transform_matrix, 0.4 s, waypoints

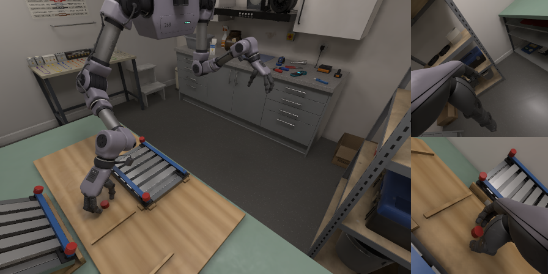R 335 -614 29, 0 0 -100, 26 -97 0, 41, tips 15 19 124, 23 75 125, 5 75 125, -11 40 66, -27 38 59. L 410 260 214, 0 0 -100, -100 0 0, 96, tips 15 12 123, 26 -105 124, 5 -106 125, -16 -106 122, -40 -102 103. Base. Camera 870 -701 634, -53 61 -60, 75 66 2
right matrix: 0.966 0.258 0.001 0.335 0.258 -0.966 0.001 -0.614 0.001 -0.001 -1.000 0.029; gripper: 0.041; thumb: 0.015 0.019 0.124; index: 0.023 0.075 0.125; middle: 0.005 0.075 0.125; ring: -0.011 0.040 0.066; little: -0.027 0.038 0.059
left matrix: 0.000 -1.000 0.000 0.410 -1.000 0.000 0.000 0.260 0.000 0.000 -1.000 0.214; gripper: 0.096; thumb: 0.015 0.012 0.123; index: 0.026 -0.105 0.124; middle: 0.005 -0.106 0.125; ring: -0.016 -0.106 0.122; little: -0.040 -0.102 0.103
base: 0.000 0.000 0.000

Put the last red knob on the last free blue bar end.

right matrix: 0.967 0.254 0.006 0.335 0.254 -0.967 0.000 -0.614 0.005 0.002 -1.000 0.029; gripper: 0.032; thumb: 0.015 0.024 0.124; index: 0.023 0.070 0.125; middle: 0.005 0.071 0.125; ring: -0.012 0.040 0.066
left matrix: 0.000 -1.000 0.000 0.411 -1.000 0.000 0.000 0.260 0.000 0.000 -1.000 0.213
